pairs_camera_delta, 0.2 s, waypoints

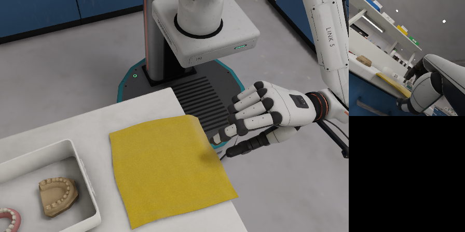R 109 59 666, -84 48 25, -46 -36 -81, 42, tips 21 23 177, 21 110 178, 9 62 106, -14 57 94, -30 55 85. Camera 600, 4 -56 -83

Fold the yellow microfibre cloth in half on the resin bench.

position x=+2 y=+7 z=+13 rotation rx=-0.2 ry=-0.4 rz=+0.7 grip=-1 thumb thumb_x=+0 thumb_y=+0 thumb_z=+0 index index_x=+0 index_y=-1 index_z=+0 middle middle_x=+0 middle_y=+0 middle_z=+0 ring ring_x=+0 ring_y=+0 ring_z=+0 little little_x=+0 little_y=+0 little_z=-1
